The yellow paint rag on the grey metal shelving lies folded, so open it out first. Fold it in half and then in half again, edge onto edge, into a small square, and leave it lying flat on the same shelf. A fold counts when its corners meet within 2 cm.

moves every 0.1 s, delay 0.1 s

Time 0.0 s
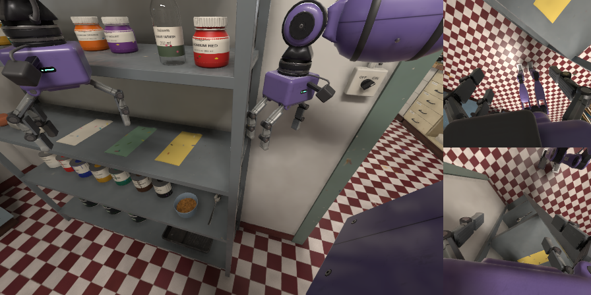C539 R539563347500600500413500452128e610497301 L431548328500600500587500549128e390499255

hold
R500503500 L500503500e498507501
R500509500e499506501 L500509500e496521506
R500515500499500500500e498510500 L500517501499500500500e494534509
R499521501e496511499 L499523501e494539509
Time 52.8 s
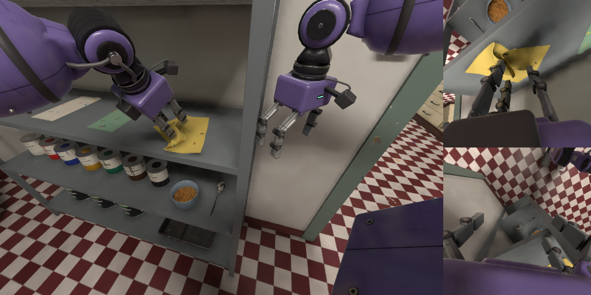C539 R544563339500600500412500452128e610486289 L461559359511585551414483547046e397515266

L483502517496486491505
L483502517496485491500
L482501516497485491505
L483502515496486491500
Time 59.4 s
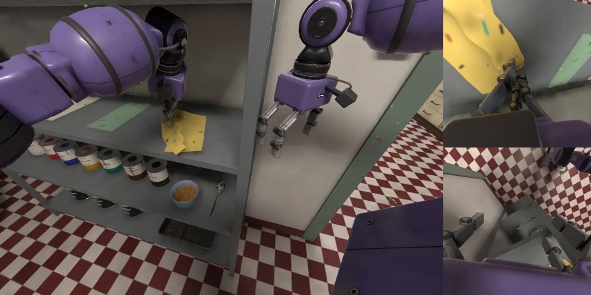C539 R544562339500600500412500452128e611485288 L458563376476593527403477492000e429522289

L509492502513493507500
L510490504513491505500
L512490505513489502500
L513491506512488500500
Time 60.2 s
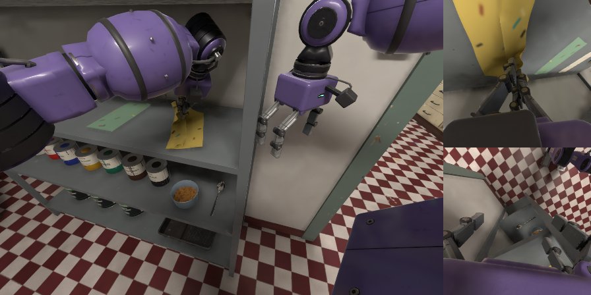C539 R544562339500600500412500452128e611485289 L470557380459579546413482454000e439521292

L510499505504493497500
hold
hold
hold
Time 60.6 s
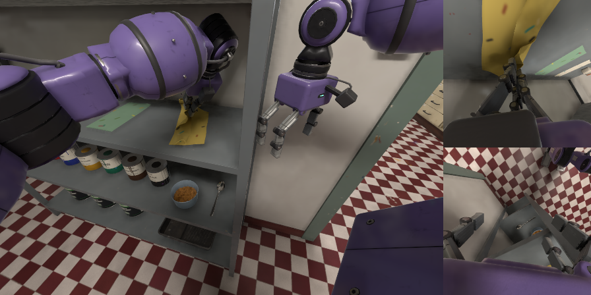C539 R544562339500600500412500452128e611485289 L473557382458578546417487446000e442521293

hold
hold
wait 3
L507504504502497494500
L513509509505493488500
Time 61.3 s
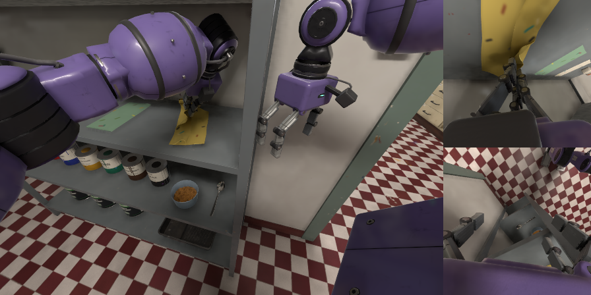C539 R544562339500600500412500452128e611485289 L473557382459579546417488446000e442521293

L516512511505492486500
L517514511504492487500
L516514512502492489500
L514514511499492491500
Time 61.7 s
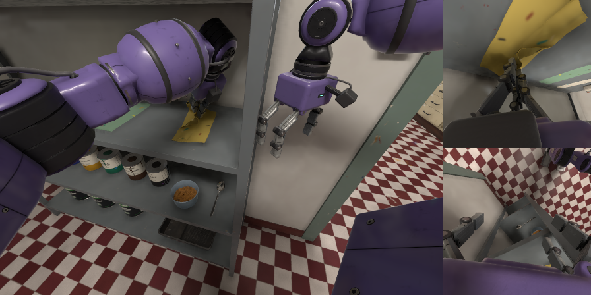C539 R544562339500600500412500452128e611485289 L480562387469583546424508436000e448526294

L508508506499495495500
L503502502
hold
L499500500
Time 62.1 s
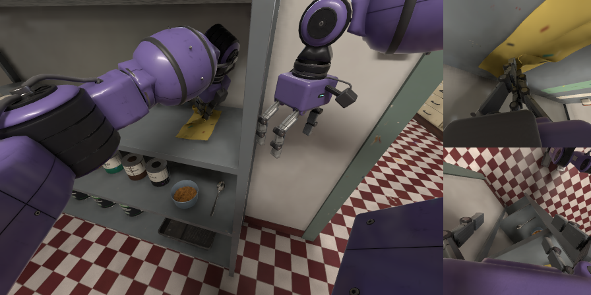C539 R544562339500600500412500452128e611485289 L483565389472585544429512431000e452526295

hold
hold
L500499500500500500514
L500498499500500500524
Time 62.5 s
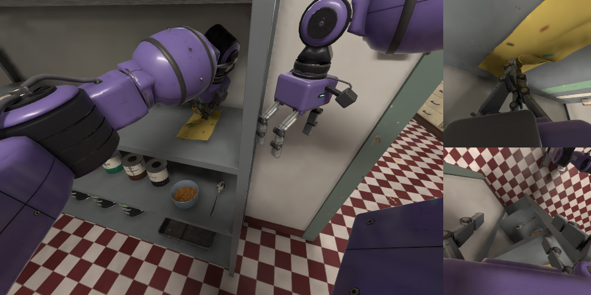C539 R544562339500600500412500452128e611485289 L483565389472585544429512431000e452527295

L501497499
L502495498501500501526
L504489494504500501500
L505482491507501501500
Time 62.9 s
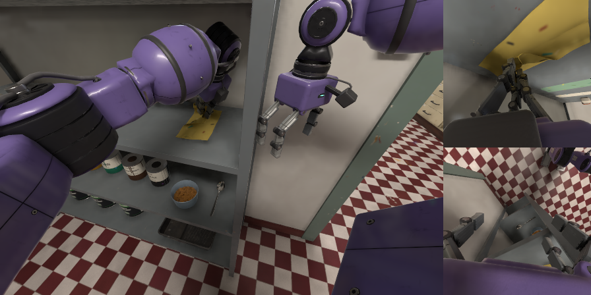C539 R544562339500600500412500452128e610485288 L484562388471584546428513431014e450526294

L504481490510503496500
L503484490511505492500
L501490490509508492500
L501494489505511495500
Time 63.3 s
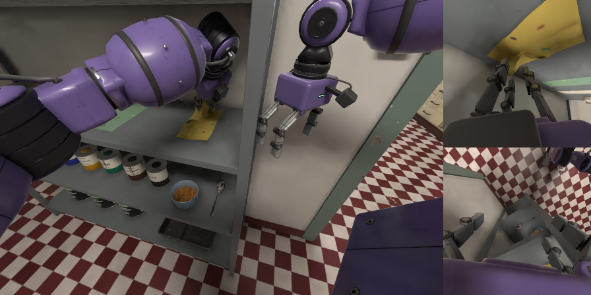C539 R544562339500600500412500452128e611485288 L486555384482577561425529440026e436527292

L500498489501514500500
L499500490499516505496
L499503490498517506500
L499503489498518506494
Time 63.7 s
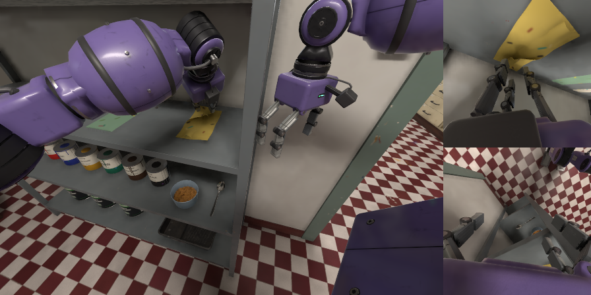C539 R544562339500600500412500452128e611485289 L486555379493577564412526460026e426529288

L499502489498518506500
L498502489498517506500
L498502489497517506497
L499502489497517507497
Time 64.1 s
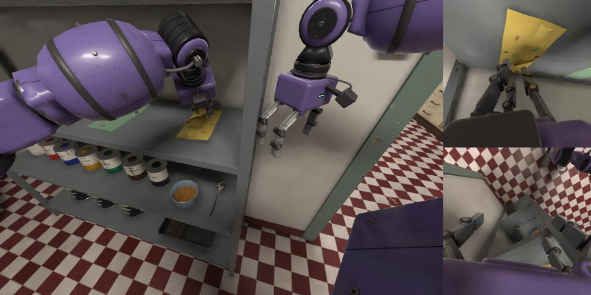C539 R544562339500600500412500452128e611485289 L485556374503578562403516484018e419529285

L499502490498517506500
L499502489498517506500
L498502489498517506500
L499501489498517506497
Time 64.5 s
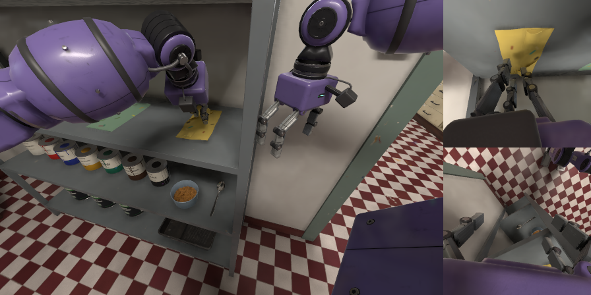C539 R544562339500600500412500452128e611485289 L484557369511581558401506510017e414529282

L499501491498515505500
L499501493498512504500
L499501496499507503500
L500501499500502501500
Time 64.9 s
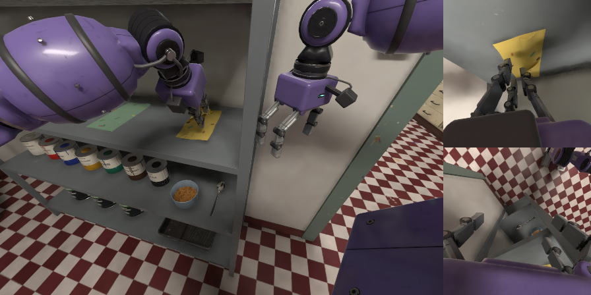C539 R544562339500600500412500452128e611485289 L484557366515583554404500528014e412528281

hold
L500500500
L500500500499500500500
L501503500495500501500
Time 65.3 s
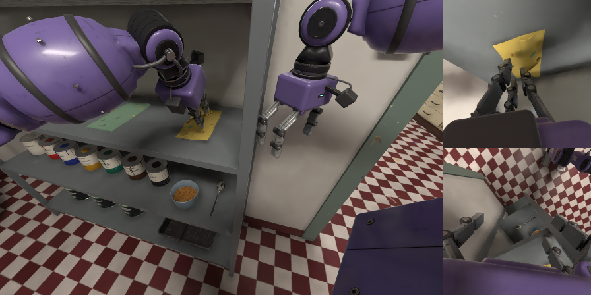C539 R544562339500600500412500452128e611485289 L484557366515583554404500528014e412528281

L503507500490500503500
L504510501486500504500
L505511502485499505500
L504511502485499505500
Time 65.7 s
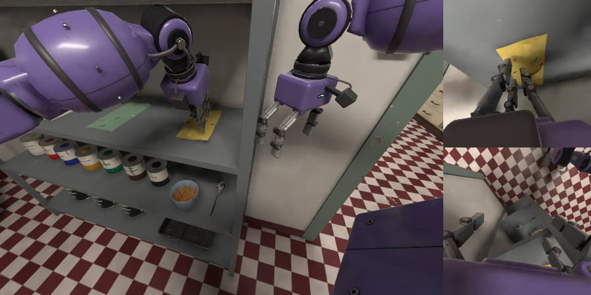C539 R544562339500600500412500452128e611485289 L485561366510592537404500528014e421525286

L504509501485500504500
L503508502485500504500
L502507503485500505500
L501506503486500505500
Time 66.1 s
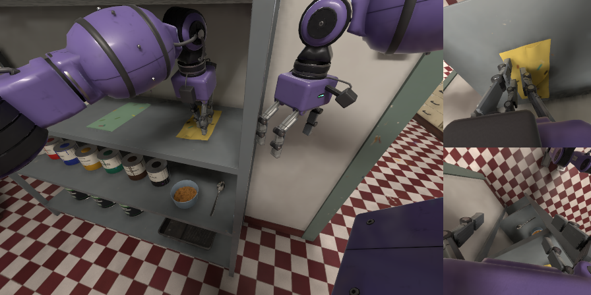C539 R544562339500600500412500452128e611485289 L487565367504599514404500528014e436522291

L501506502488500504500
L501507501492500503500
L500507501496500502500
L500506501
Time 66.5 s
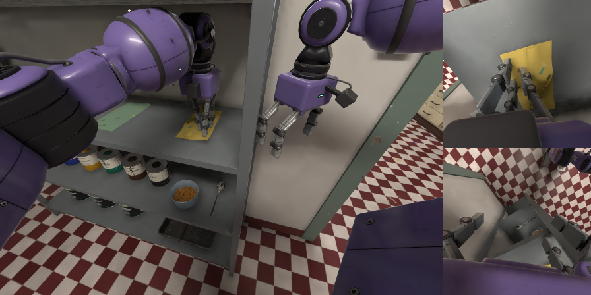C539 R544562339500600500412500452128e610485289 L487568368500600500404500528014e449521294

L499505500500501500500
L494504499500507500500
L487501498500513500500
L483500497500516500500
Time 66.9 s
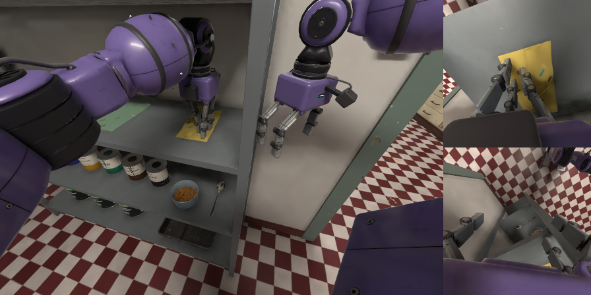C539 R544562339500600500412500452128e610485288 L484569367500600500407500538014e446522294

L483500497500517500500
L483500497500518500500
L484500497500518500500
L483500497500518500500
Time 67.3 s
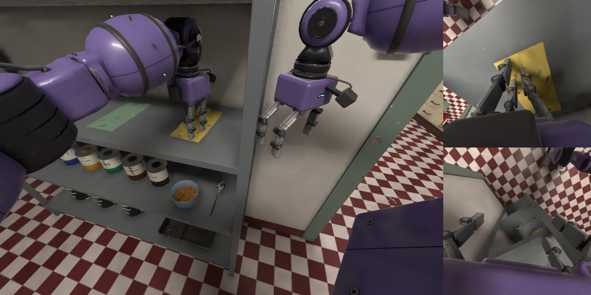C539 R544562339500600500412500452128e611485288 L476569366500600501423500564014e439523292

L483500497500518500500
L483500497500518500500
L483500497500518500500
L484500497499518500500
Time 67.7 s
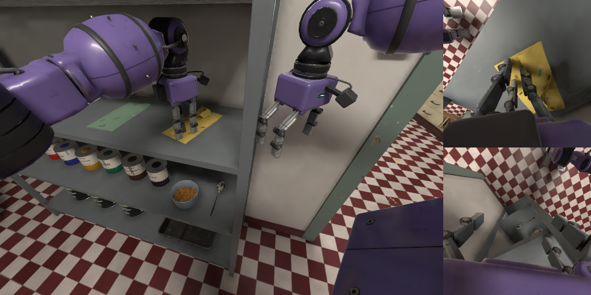C539 R544562339500600500412500452128e611485288 L470569365500600501441499581014e432523290

L484500497499518500500
L485500498500518500500
L485500498500518500500
L486500499500517500500
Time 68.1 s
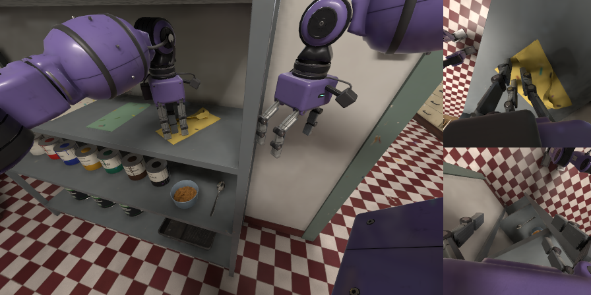C539 R544562339500600500412500452128e611485289 L463569364500600501466500594014e427523288

L485500499500517501500
L486500499500518501500
L486500499499518500500
L485500499499518500500
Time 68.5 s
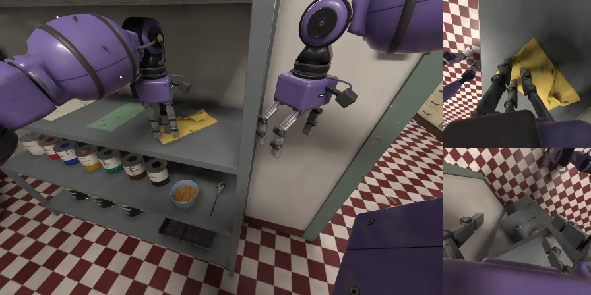C539 R544562339500600500412500452128e611485289 L456569363500600500493500600014e424523287

L486501498500518500500
L487501496500518500500
L487500495500517500500
L488500496500516500500
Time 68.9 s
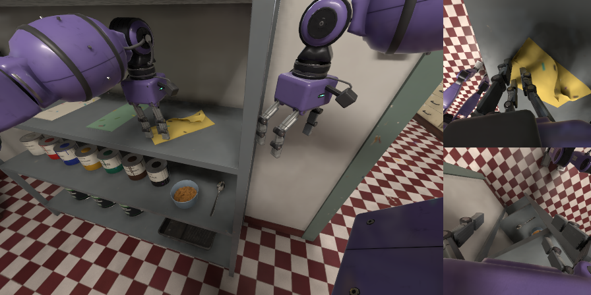C539 R544562339500600500412500452128e611485289 L450569362500600500520500598014e419523285

L491499496500513500500
L496493497502507499500
L501487499506502498500
L504487499510499497500
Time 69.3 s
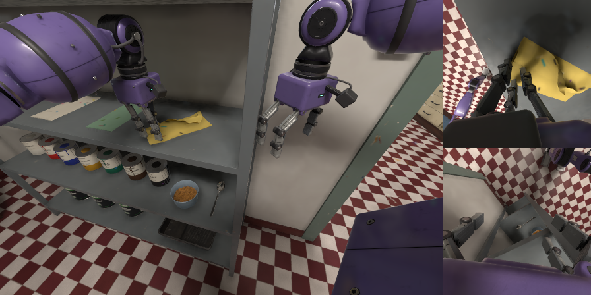C539 R544562339500600500412500452128e611485288 L448567360501600505532495595014e414523282

L506491499514498496500
L507494499515498495500
L507493499515499495500
L507493498515499495500
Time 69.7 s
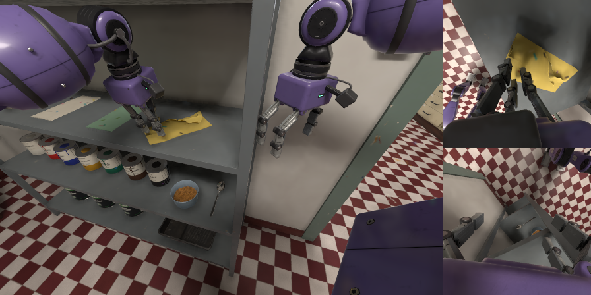C539 R544562339500600500412500452128e611485288 L452563360508595530529469591014e404525274

L507493498515499494500
L506494499513499495500
L504494499510499496500
L503497499506499498500
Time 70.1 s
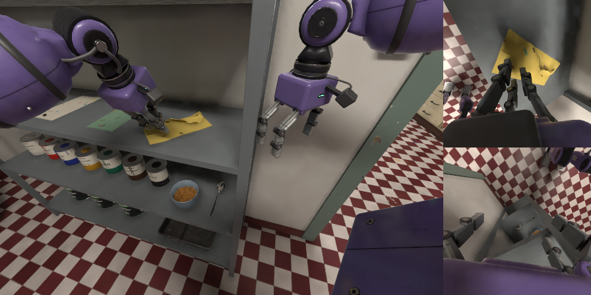C539 R544562339500600500412500452128e611485289 L454560359513588545525453585014e396528267

L501499500502500499500
hold
hold
L503502503497494498500
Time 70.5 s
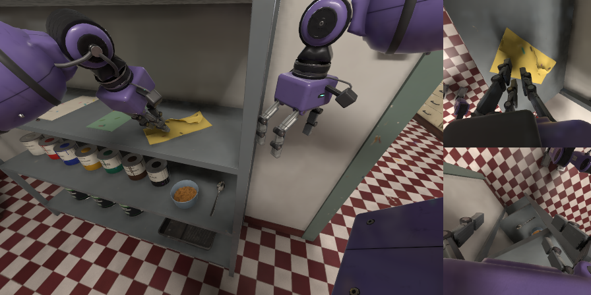C539 R544562339500600500412500452128e611485288 L454560359513587547524451584014e395529267

L507503505495488496500
L511503506493485496500
L511503507493484495500
L511503507493483495500
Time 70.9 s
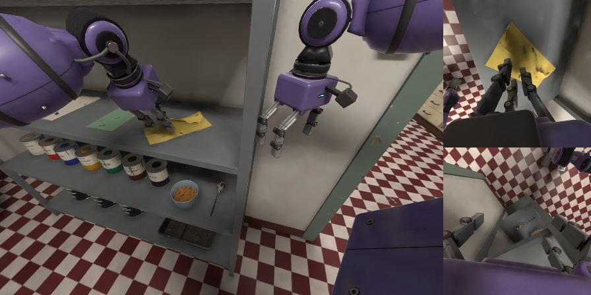C539 R544562339500600500412500452128e610485289 L458561362510591541503458591014e401528273

L510504506493483495500
L511504507493483495500
L511504507493483495500
L511503507493484495500
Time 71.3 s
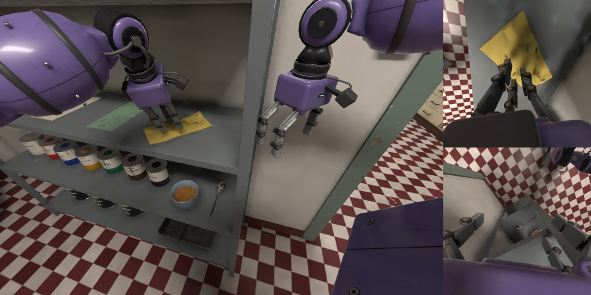C539 R544562339500600500412500452128e611485289 L463563365508594533476470592014e410527279

L510503507492484496500
L508505505489486499500
L505507504486489502500
L504506504485491503500
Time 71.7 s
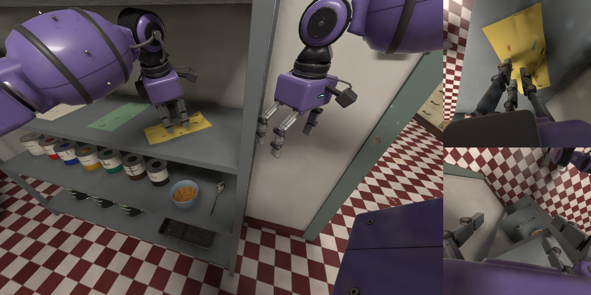C539 R544562339500600500412500452128e611485289 L466565367504598518456486589014e422525286

L504506504485492503500
L503507503489494503500
L502507501494496502500
L500507500
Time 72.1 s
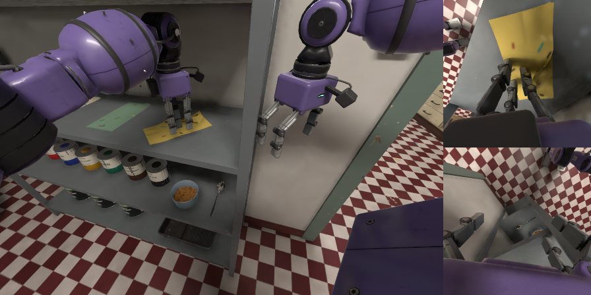C539 R544562339500600500412500452128e610485289 L467568368500600500448500585014e436523291

L499506500500501501500
L498503498500506500500
L498501495500512500500
L496501493500515500500
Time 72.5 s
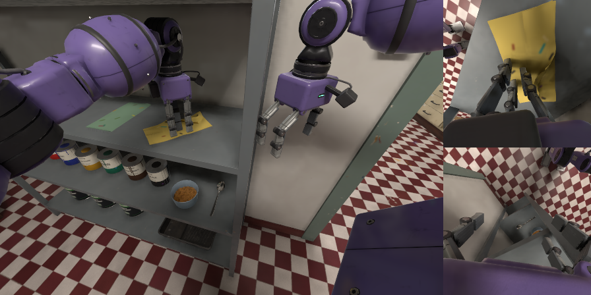C539 R544562339500600500412500452128e611485288 L467570367500600500458500591014e435523291

L496500493500516500500
L496500494500516500500
L497500494500516500500
L497501493500516500500
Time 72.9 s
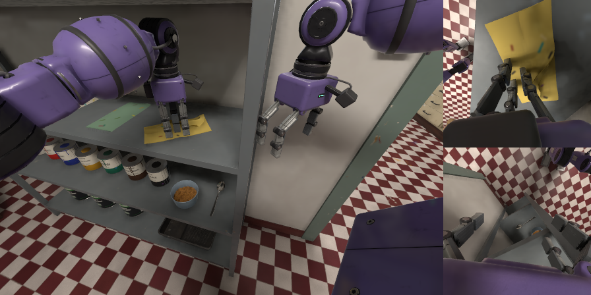C539 R544562339500600500412500452128e611485289 L465570365500600501479499598014e430524289

L496501493500516500500
L496500492499516500500
L496501491499516500500
L496501491500516500500
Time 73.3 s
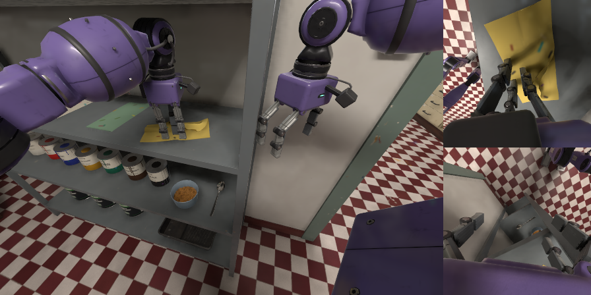C539 R544562339500600500412500452128e611485288 L464570361500600500504500600014e425525288

L496500490500516500500
L496500490500515500500
L496501492499513500500
L498501496499507500500
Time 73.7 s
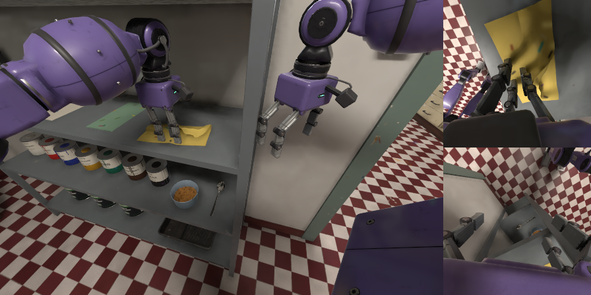C539 R544562339500600500412500452128e611485289 L462570357500600501526499597014e420525285

hold
L500500500500500500500
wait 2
L501494499503499499500
L501488499507499498500
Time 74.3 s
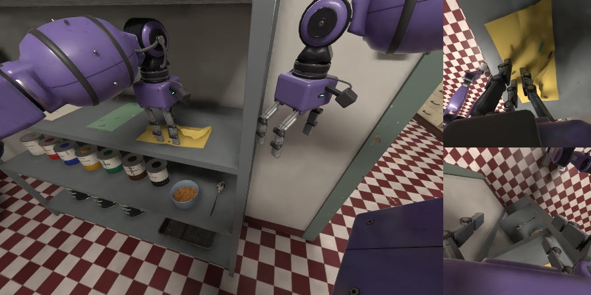C539 R544562339500600500412500452128e611485288 L462569357500600501528499596014e419525285

L500488499512499496500
L500491499515498495500
L500492499516497494500
L501492499516497494500
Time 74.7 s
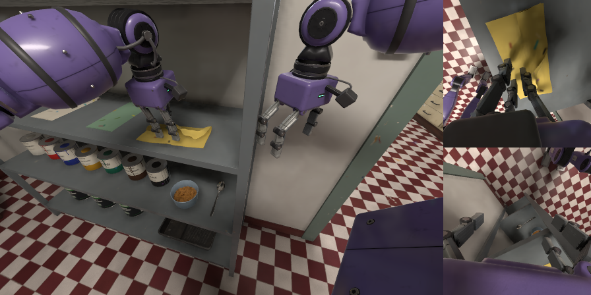C539 R544562339500600500412500452128e611485289 L462564356506598520524479595014e408526278

L501493498516498494500
L502492499516498494500
L505493504513498495500
L510495512510499496496
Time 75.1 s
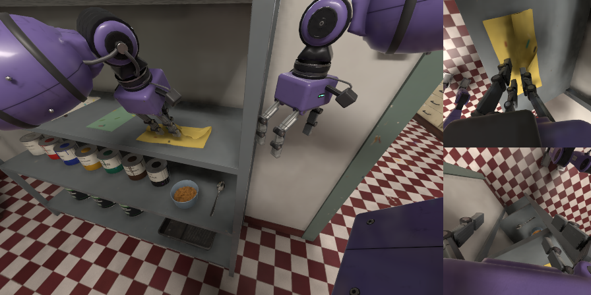C539 R544562339500600500412500452128e611485289 L463561356512589544518455587014e399530271

L517499521
L521502527500500500495
L517503525495499502500
L512504517491499503500
